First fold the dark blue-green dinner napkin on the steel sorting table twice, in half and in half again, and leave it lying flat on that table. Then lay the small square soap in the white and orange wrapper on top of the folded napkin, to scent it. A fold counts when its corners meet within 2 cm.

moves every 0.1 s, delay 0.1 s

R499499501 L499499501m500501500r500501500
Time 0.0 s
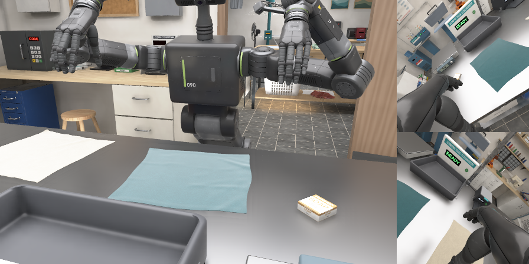C519 R427523449501600498470498404096t515488623i521606624m504606625r487607622l472604602e395517523 L555530453501600504530496595096t515512623i521394624m504394625r487393622l472396602e617540486

R501500499t500506501i500494501m500494500r500494500l500496502 L498499499t500494501i500506501m500506500r500506500l500504502
R503501495t500511501i500489501m500488500r500488500l500491504 L496500494t500489501i500511501m500512500r500512500l500509504e498498498
R506503488t500511501i500488501m500488500r500488500 L492501486t500488501i500512501m500512500r500512500e498494498
R509505481500499500500t500512500i500488500m500488500r500488500l500496502 L488502479500499500500t500487500i500512500m500512500r500512500l500504502e497491496
R512508476500498500500t500512500i500489500m500488500r500488500l501494503 L484503472t500488500i500511500m500512500r500512500l501506503e493489494
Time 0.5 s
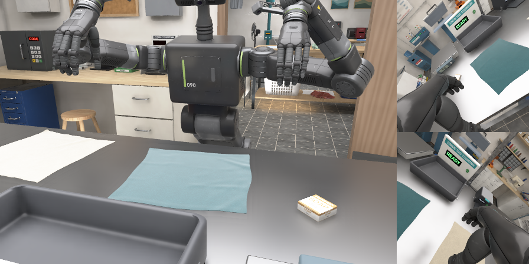C519 R429524445501600498471498404079t515500624i521593626m504594625r488594622l472596606e396517521 L553531449501600505530495595078t515500624i521407626m504407625r488406622l472404606e616539486

R514511471t500512500i500490500m500488500r500488500l501489503 L480506467499498500500t500488500i500510500m500512500r500512500l501511503e490490491
R515511469499499500500t500512500i500489500m500488500r500488500l500485502 L479507465499498500500t500488500i500511500m500512500r500512500l500515502e488490489
R517516469499498500500t500511500i500489500m500489500r500489500l500487500 L478510466499498500500t500489500i500511500m500511500r500511500l500513500e484496486
R516517470t500508500i500495500m500495500r500495500l500495500 L478511466t500497500i500502500m500501500r500505500e480501485
R516517473499498500500t500502500i500496500m500496500r500497500l500496500 L477513466499498500500t501487498i500507499m500504499r500503500l500504500
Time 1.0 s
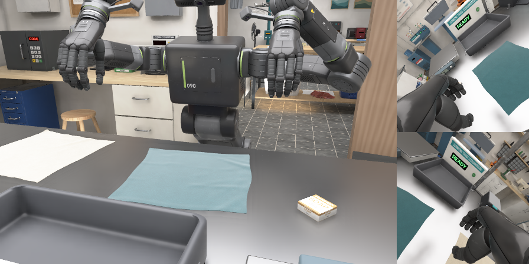C519 R437531428501600498474499403042t515518624i521575626m504575625r488575622l473578609e407519512 L543535430501600505527495596042t515482624i521425626m504425625r488425622l472422609e610534480

R514519475t500498500m500499500l500497500 L479515467t500498500i500503500m500502500
R513521476499499500500t500505499i500495499m500497499 L480516468499498500500t500495499i500505499
R513521477499499500500t500502500i500499500m500499500 L481516467t501486496i500509498m500506499l500501500
R514522477499498500500t500505500i500498500m500498500 L480517467499498500500t500503500i500499500m500501500
R513522478t500499500i500502500m500501500 L481518469
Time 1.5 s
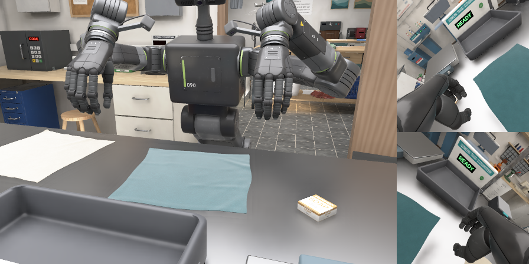C519 R446543413501600498477498403034t515522624i521571625m504572625r488573622l473575609e421522504 L532544410501600505523495597023t516469622i521433624m504430625r488427622l472425609e596537472

R513522479500498500500m500501500 L482519471499498501500t499510502
R512523481 L482521472
R511524482499499500500 L482521472499498500500
R510526483499499500500 L482523472
R509529483499498500500 L482525473499498500500
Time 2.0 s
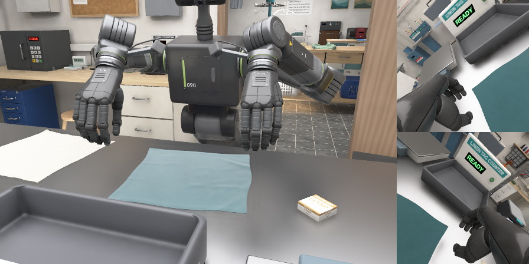C519 R452556402501600498479499402037t515521624i521573625m504573625r488573622l473575609e434526499 L523556394501600505521495598036t515479624i521428625m504428625r488427622l472425609e583540467

R507528486e527506494 L484525477
R506526488499499500500e527503495 L486524481
R504518492499499500500 L489518487499499500500
R503513496 L492513492
R502505500 L495505496
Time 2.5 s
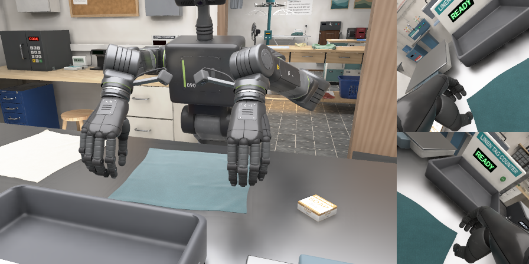C519 R455568396501600498481498402037t515521624i521573625m504573625r488573622l473575609e446529497 L517567385501600504519496598036t515479624i521428625m504428625r488427622l472425609e574543465

R500502502
hold
hold
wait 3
L499498503
L499497503
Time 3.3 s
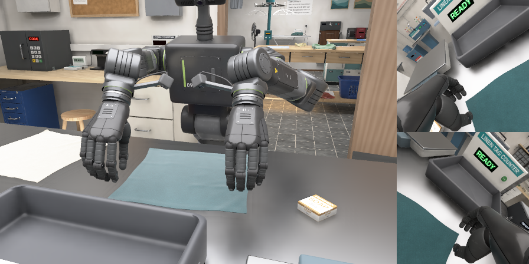C519 R455569395501600498481498402037t515521624i521573625m504573625r488573622l473575609e447529497 L516568384501600504519496598036t515479624i521428625m504428625r488427622l472425609e573544465

hold
hold
hold
R500503503 L499503501
R500507504 L500507501
R500510505 L500511501
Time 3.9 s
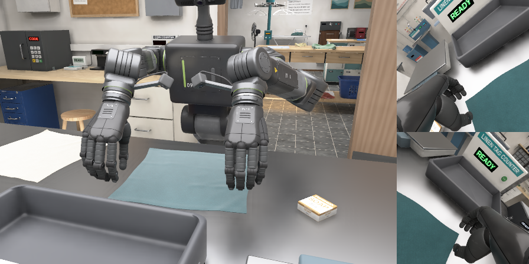C519 R455570395501600498481498402037t515521624i521573625m504573625r488573622l473575609e447529497 L516568385501600504519496598036t515479624i521428625m504428625r488427622l472425609e573544465

R499511505 L500512500
R499512504500499500500 L500513501
R500512503 L500513501
R500510503 L501511501
R499507503 L501509500500499501500
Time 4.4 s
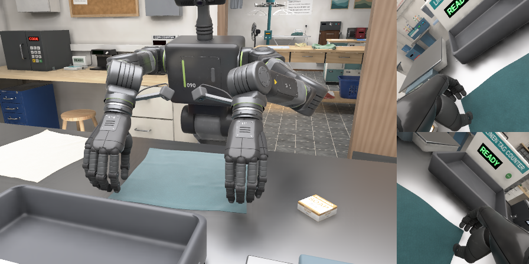C519 R456576396501600498482498402037t515521624i521573625m504573625r488573622l473575609e443533497 L516575384501600504519496598036t515479624i521428625m504428625r488427622l472425609e574548465

R498504503 L501505501
R499501503 L500501501500500500500
hold
L499498502
hold
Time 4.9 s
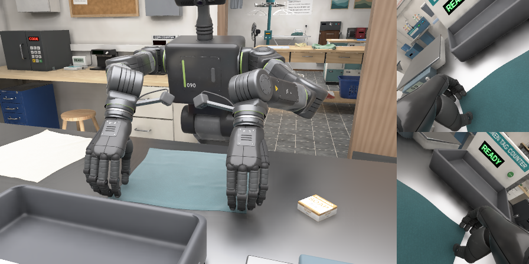C519 R456579397501600498482498402037t515521624i521573625m504573625r488573622l473575609e442534497 L517578384500600504518496598036t515479624i521428625m504428625r488427622l472425609e575549466

hold
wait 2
R499498504
R499497505
hold
hold
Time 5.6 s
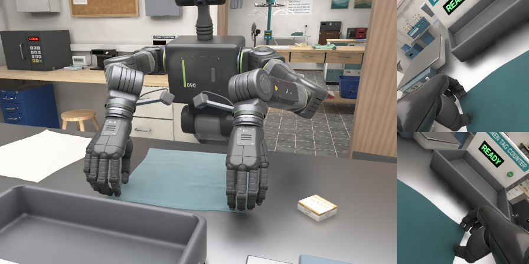C519 R455578397501600498482498402037t515521624i521573625m504573625r488573622l473575609e440534497 L517578384501600504518496598036t515479624i521428625m504428625r488427622l472425609e575549466

hold
R500499502
R499500502 L499500501
R499502502 L499501501
R499503502 L499502501
R500502502 L500502502
R500502503 L500503502m500499500
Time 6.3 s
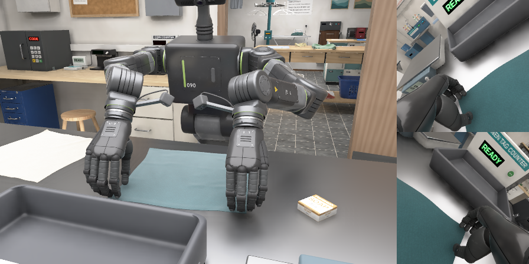C519 R455580397501600498482498402037t515521624i521573625m504573625r488573622l473575609e440535497 L517579384500600504518496598036t515479624i521428625m504428625r488427622l472425609e575550466

R499502503
R499503502
L500504501
hold
Lt500500501m500499501
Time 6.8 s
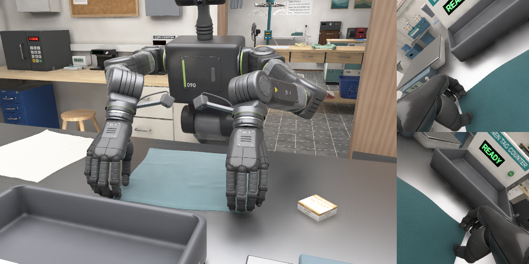C519 R455580397501600498482498402037t515521624i521573625m504572625r488573622l473575609e440535497 L517579384500600504518496598037t515479624i521428625m504428625r488427622l472425609e574550466

R499504501t500500501
Rm500500501
hold
hold
Rt500501500m500499500r500499500l500499500 Lt500499500m500500501r500501500l500501500
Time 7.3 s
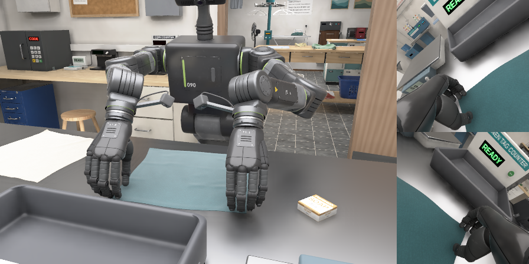C519 R455580397501600498482498402036t515521625i521573625m504572625r488573622l473575609e441535497 L517579384500600504518496598036t515479625i521428625m504428625r488427622l472425609e574550466

R499504502t500506500i500496500m500495500r500495500l500495500 L500504501t500494500i500504500m500505500r500505500l500505500
R499503502r500495500l500495500 Lr500505500l500505500
Rt500506500i500496500m500495500r500495500l500495500 L500503501i500504500m500505500r500505500l500505500
Rt500506499i500496500m500495500r500495500l500495500 Lt500493499i500504500m500505500r500505500l500505500
R499502500t500506499i500496500m500495500r500495500l500495500 Lt500493499i500504500m500505500r500505500l500505500
Rt500505500i500496500m500495500r500495500l500495500 Li500504500m500505500r500505500l500505500
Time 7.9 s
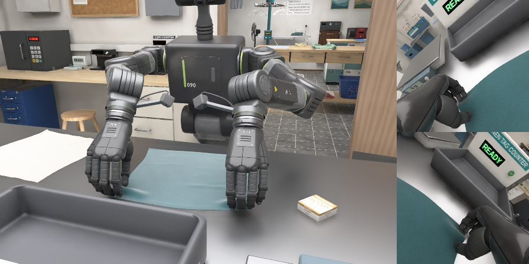C519 R456580398501600498482498402023t515528624i521567625m504564625r488566622l473568609e441535497 L517579384500600504518496598025t515474625i521433625m504435625r488435622l472433609e574550466

R499502501t500504500i500496500m500495500r500495500l500495500 Lt500495500i500504500m500505500r500505500l500505500
Rt500503500i500496500m500495500r500495500l500495500 Lt500496500i500504500m500505500r500505500l500505500
Rt500505500i500496500m500495500r500494500l500495500 Lt500495500i500504500m500505500r500505500l501505500
Ri500496500m500495500r500494500l500495500 Lt500494500i500504500m500505500r500505500l501505500
R499503501t500504500i500496500m500495500r500494500l500495500 Lt500494500i500504500m500505500r500505500l500505500
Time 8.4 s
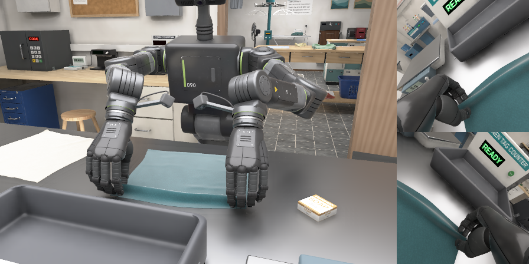C519 R456580397501600498482498402010t515533624i521560625m504556625r488557622l473559609e441535497 L517579384500600504518496598013t515469625i521440625m504443625r488443622l472441609e574550466

Rt500505500i500496500m500495500r500494500l500495500 Lt500493499i500504500m500505500r500505500l500505500
Rt500505500i500496500m500495500r500494500l500495500 Lt500492499i500505500m500505500r500506500l500505500
Rt500506500i500496500m500495500r500495500l500495500 Lt500493499i500505500m500505500r500506500l500505500
Rt500506500i500496500m500495500l500495500 Lt500494500i500505500m500505500l500505500
Rt500508499i500495500 Lt500493500i500505500
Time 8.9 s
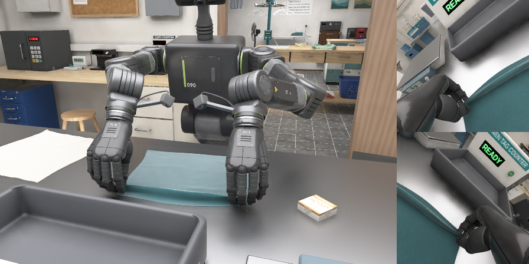C519 R456580397501600498482498402000t515538625i521554625m504550626r487549622l472552609e441535497 L517579384500600504518496598000t515463625i521446625m504450626r487450622l472448609e574550466

Rt500503499i500494499m500499499 Lt500497499i500506499m500501499
Ri500493499 Lt500492498i500503499m500503499r500501500
Rt501510497i500496498m500496498 Lt500487496i500505498m500504498
Rt501515496i499495498m500495498 Lt501483494i499506497m500505498
Rt502517495i499494498m501494498
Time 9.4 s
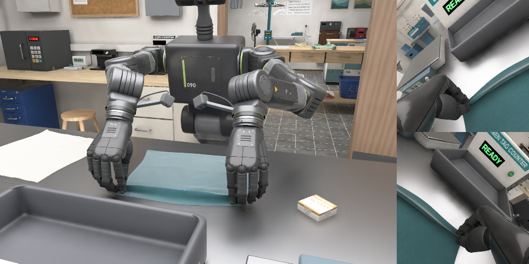C519 R456580397501600498482498402000t515537626i521551626m504549626r487547622l472549609e441535497 L517578384500600504518496598000t515463626i521450625m504453626r487453622l472452609e574550466

Lt501482494m501504498
hold
R498503501i499493497 L500503501
R498501501 L500501501
R499498501t501516495 L500498501
R499494502 L501494502
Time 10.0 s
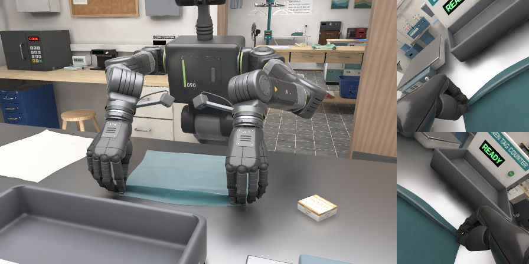C519 R455580397501600498482498402000t515539626i521553626m504549626r487547622l472549609e441535497 L517578384500600504518496598000t515463626i521450625m504453626r488453622l472452609e574550466

R499490504 L501489504
R499485507 L501485506
R500483509 L501483508
R500483510 L502483509
R500484511e489488503 L502484510
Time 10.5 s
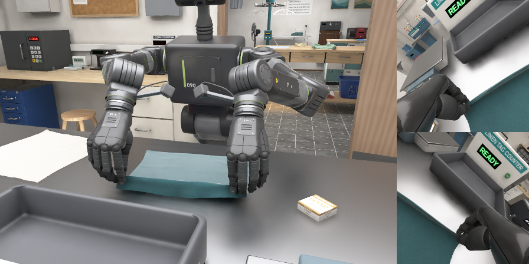C519 R456574399501600498482498402000t515540625i521553626m504549626r487547622l472549609e437533498 L517573386500600504518496598000t515463626i521450625m504453626r488453622l472452609e576548466

R501486512 L502485511
R501488512 L502486512
R501493509 L501492508
hold
hold
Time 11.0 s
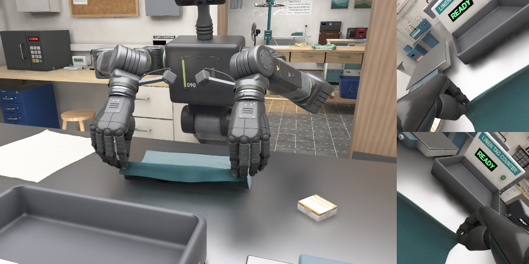C519 R457568404501600498482498402000t515540625i521553626m504549626r487547622l472549609e431528500 L518567390500600504518496598000t515463626i521450625m504453626r488453622l472452609e579546466

hold
R499499502
hold
hold
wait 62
R499495501499500500500 L500495502499500500500
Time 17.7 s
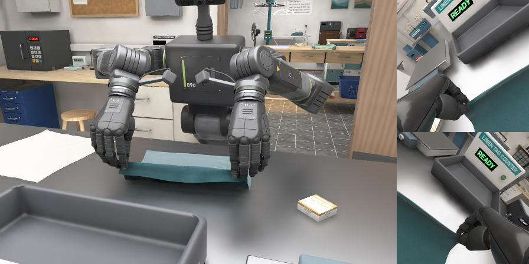C519 R456569404501600498482498402000t515540625i521553626m504549626r487547622l472549609e431528500 L518567390500600504518496598000t515463626i521450625m504453626r488453622l472452609e578546466

R499491501497500501500 L500491502498500500500
R499485501495500501500 L500485501496500501500
R499480501494500501500 L500480501494500501500
R499476500493500501500 L500475501492500501500
R499474500492500502500 L499472500491500502500
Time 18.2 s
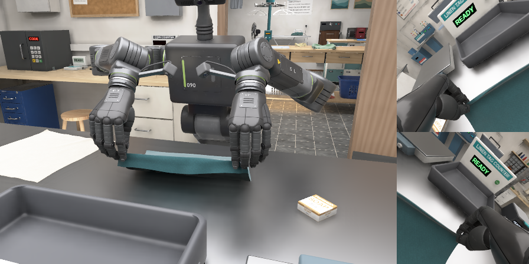C519 R456562403500600491482491402000t515540625i521553626m504549626r487547622l472549609e428526500 L518561390499600497518503598000t515463626i521450625m504453626r488453622l472452609e580545466

R499470499491500502500 L499470500491500502500
R499469499490500502500 L499469499491500502500
R498468499490500501500 L499469498490500502500e503490500
R497469499490500501500 L499469496490500502500e503489500
R497469498491500502500 L499469496490500502500
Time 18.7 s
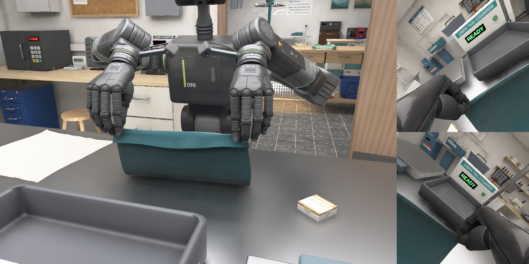C519 R456547401497597474483474405000t515540625i521553626m504549626r487547622l472549609e424520503 L518546388496598481518520596000t515463626i521450625m504453626r488453622l472452609e582541467

R498471498491500502500 L499472497491500501500
R499473497491500502500 L499473497491500501500
R499475498492500501500 L499474498492500501500
R499477498493500501500 L499476499493500502500
R499478499493500501500 L498478499493500502500
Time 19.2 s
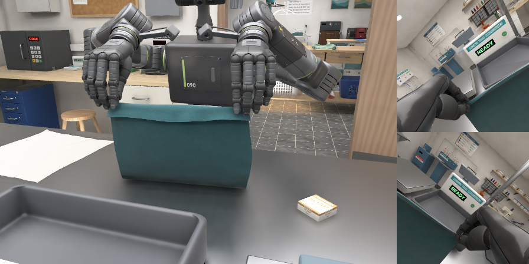C519 R456533399494591460484459410000t515540625i521553626m504549626r487547622l472549609e423515504 L518532386494594466517535592000t515463626i521450625m504453626r488453622l472452609e583537467

R499480500493500501500 L498480499493500501500
R499482500494500501500 L498482500494500501500
R499483500 L498483500
R500484500 L499484500
R499486500 L499485500
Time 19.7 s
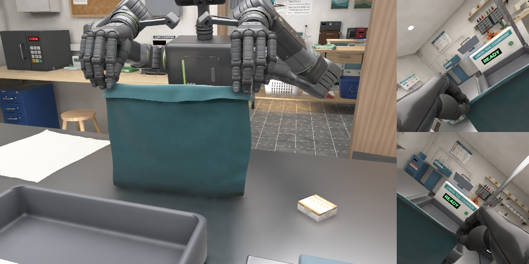C519 R455523397492587452484451414000t515540625i521553626m504549626r487547622l472549609e424511505 L517522385492590458516543589000t515463626i521450625m504453626r488453622l472452609e581534466

R499488500 L500488500
R499489501 L499490500
R499491501 L499491501
R499494501 L499492501
R499496501 L500494501
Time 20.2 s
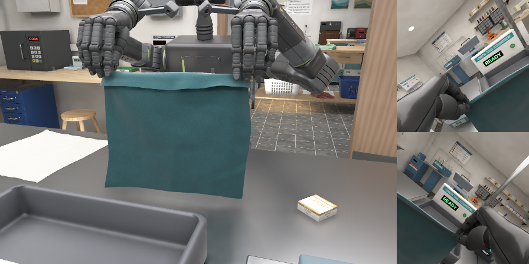C519 R455519397493587452484451414000t515540625i521553626m504549626r487547622l472549609e425509505 L517517384492590458516543589000t515463626i521450625m504453626r488453622l472452609e580532466

R499497501
hold
hold
hold
hold
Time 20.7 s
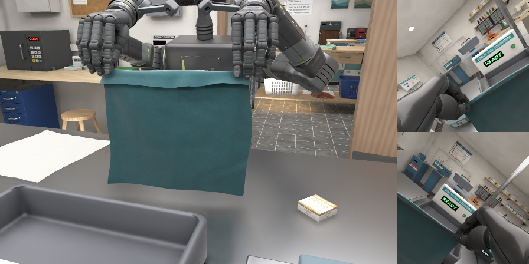C519 R455518396493587452484451414000t515540625i521553626m504549626r487547622l472549609e426509505 L517517384492590458516543589000t515463626i521450625m504453626r488453622l472452609e580531466

hold
R498499501
hold
hold
R499499502
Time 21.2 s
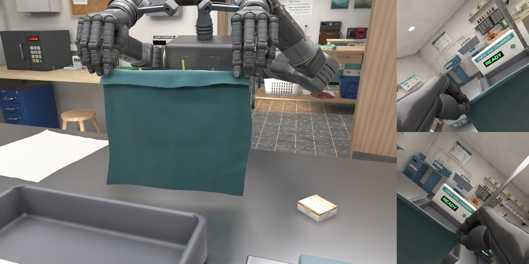C519 R455518396493587452484451414000t515540625i521553626m504549626r487547622l472549609e426509505 L517517384492590458516543589000t515462626i521450626m504453626r488453622l472452609e580531466

hold
hold
hold
hold
hold
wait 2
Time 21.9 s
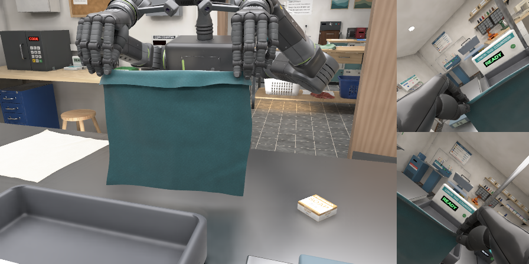C519 R455518396493587452484451414000t515540625i521553626m504549626r487547622l472549609e426509505 L517517384492590458516543589000t515462626i521450626m504453626r488453622l472452609e580531466

hold
hold
hold
hold
hold
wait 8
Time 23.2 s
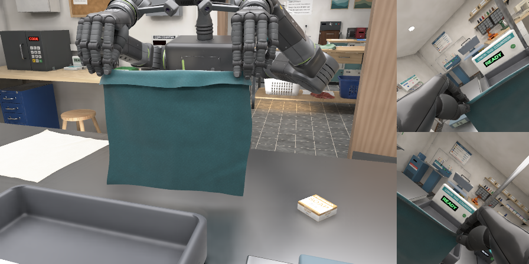C519 R455518396493587452484451414000t515540625i521553626m504549626r487547622l472549609e426509505 L517517384492590458516543589000t515462626i521450626m504453626r488453622l472452609e580531466

hold
hold
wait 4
R499500504 L500500503
R499501506 L500501506
R500502510 L501503510
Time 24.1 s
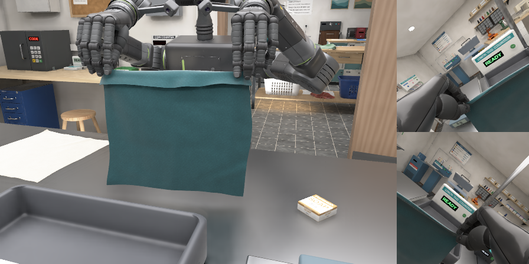C519 R455518397493587452484451414000t515540625i521553626m504549626r487547622l472549609e425509506 L517517385492590458516543589000t515462626i521450626m504453626r488453622l472452609e580532466

R501504513 L501504513
R502507517 L502506516e512505503
R502509518 L503508518
R502510519499500500500 L503510519499500500500
R503511520 L503512520
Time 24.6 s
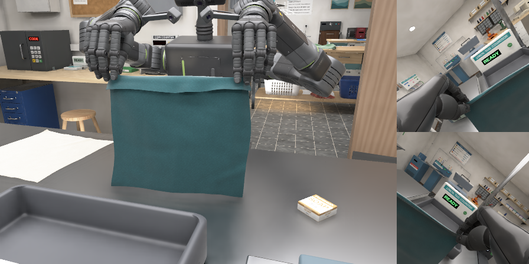C519 R456523405492587451484451414000t515540625i521553626m504549626r487547622l472549609e417510508 L518521393491590457516544588000t515462626i521450626m504453626r488453622l472452609e586535468

R503514521 L504514520
R503515521 L503515520
R503515520 L503515520
R503515519500500501500 L503516520
R503516519 L503515519
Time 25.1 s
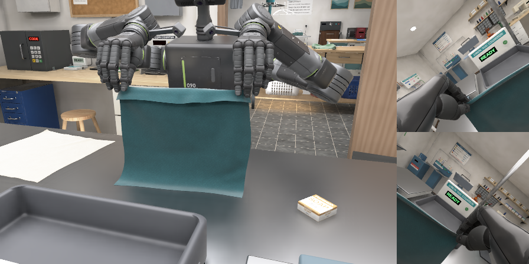C519 R458530414492587451484450415000t515540625i521553626m504549626r487547622l472549609e411513511 L520529402491590456516544588000t515462626i521450626m504453626r488453622l472452609e592540470

R503517519500500500500 L503515518499500500500
R502516518 L502515518
R503516518 L502516519e512506508
R503517518500500500500 L503517519
R503518518499500500500 L504517518
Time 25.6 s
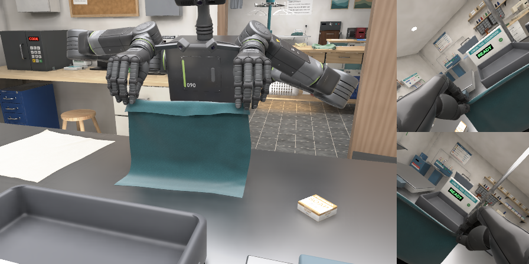C519 R460540424492586450485449415000t515540625i521553626m504549626r487547622l472549609e406516514 L522539412491589455516546588000t515462626i521450626m504453626r488453622l472452609e600545475

R503519518 L503519518
R503518518 L502518517
R503517518 L502518518500500500500
R502517517 L503516518499500500500
R502517516 L503516516
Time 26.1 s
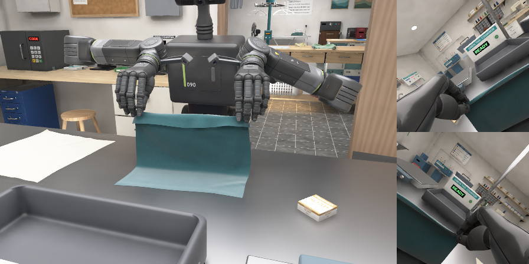C519 R462549432492586449485449416000t515540625i521553626m504549626r487547622l472549609e403520515 L523548420491589455516546587000t515462626i521450626m504453626r488453622l472452609e604549478

R502516514 L502515514
R501513511 L501513511
R501511509499500500500 L501511509
R501507507 L501507507
R500504505 L501503505
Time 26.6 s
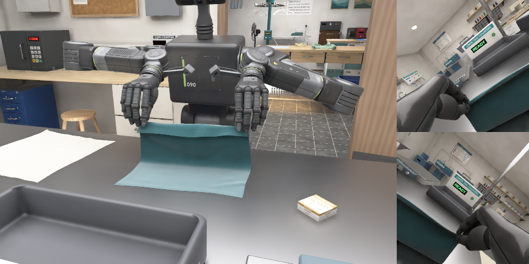C519 R463557437492585449484448416000t515540625i521553626m504549626r487547622l472549609e401524516 L524555425491589455516546587000t515462626i521450626m504453626r488453622l472452609e608552482

R499501503 L500501503
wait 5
R500499501
hold
hold
hold
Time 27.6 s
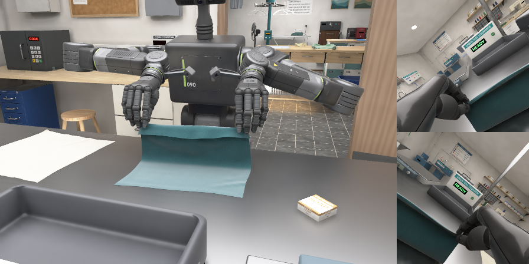C519 R463558438492586449484448416000t515540625i521553626m504549626r487547622l472549609e401525515 L525556426491589455516546587000t515462626i521450626m504453626r488453622l472452609e609553482

hold
R499499500 L499499499
R499499498 L499499497
R498500495 L498500494
R497501492 L498501492
R496502490 L497502489e498499497
R496502488 L497502487
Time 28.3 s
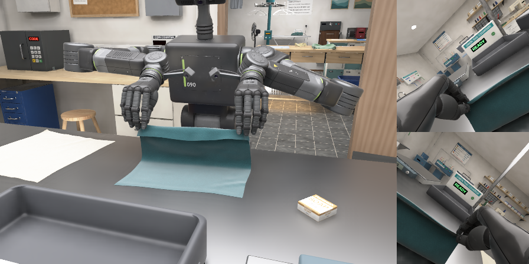C519 R462558436492586449484448416000t515540625i521553626m504549626r487547622l472549609e402525515 L524557423491589455516546587000t515462626i521450626m504453626r488453622l472452609e608553482

R496504488 L497503486
R496505487 L496504486
R496506487 L496507486
R496507487 L496508486
R496508487 L497508487
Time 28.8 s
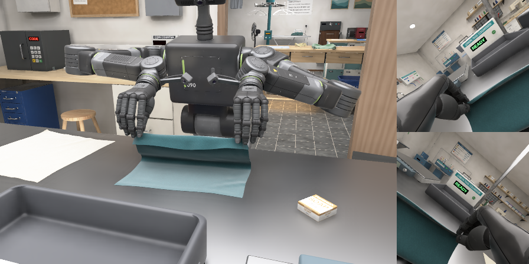C519 R461561428492586449484448416000t515540625i521553626m504549626r487547622l472549609e403527514 L522560415491589455516546587000t515462626i521450626m504453626r488453622l472452609e605554480

R496509487 L496509488
R496508489 L496509488
R496509490 L496510488
R497510490 L496510489
R496511490 L496511490
